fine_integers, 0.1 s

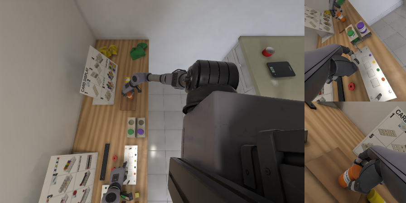R 415 -411 954, 0 0 -100, 92 38 0, 35, tips 15 22 124, 23 72 125, 5 72 125, -11 40 62, -27 37 56. L 312 152 1036, -6 20 -98, -25 94 21, 0, tips 33 -78 95, 26 -110 121, 5 -40 64, -11 -37 59, -27 -36 54. Base. Camera 167 -53 1854, 5 -34 -94, -99 -14 0
41491,-41052,95398,17444,26106,-36,3503,1506,2187,12403,2270,7174,12536,500,7205,12503,-1140,4021,6217,-2708,3749,5648,31217,15191,103596,4043,-30693,-3224,0,3287,-7830,9483,2648,-11032,12112,500,-4042,6391,-1119,-3704,5868,-2687,-3630,5415,0,0,0

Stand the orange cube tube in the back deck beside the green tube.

41512,-41053,95421,17443,26105,-33,1992,1706,4287,11903,2170,5974,12236,500,6237,12230,-1140,4021,5917,-2708,3749,5448,31224,15183,103600,4044,-30693,-3223,0,3285,-7835,9487,2617,-11039,12108,500,-4057,6372,-1097,-3708,5860,-2682,-3633,5408,-3,-26,0
